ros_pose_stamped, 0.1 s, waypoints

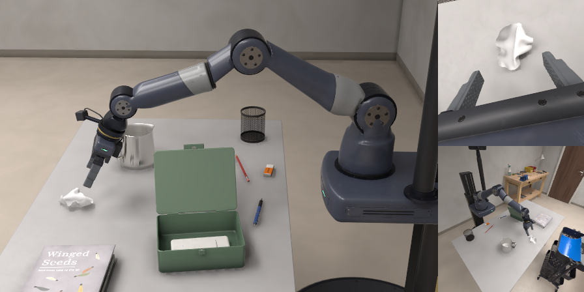R 797 108 98, 46 6 -89, 15 -99 1, 91. Camera 368 1576 887, 5 -90 -43, -100 -6 -1
pose: {position: {x: 0.7971, y: 0.1083, z: 0.0978}, orientation: {x: -0.968, y: -0.076, z: -0.237, w: 0.011}}
gripper: {position: 0.0905}

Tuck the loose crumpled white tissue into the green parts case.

pose: {position: {x: 0.7912, y: 0.0991, z: 0.0908}, orientation: {x: -0.968, y: -0.075, z: -0.238, w: 0.009}}
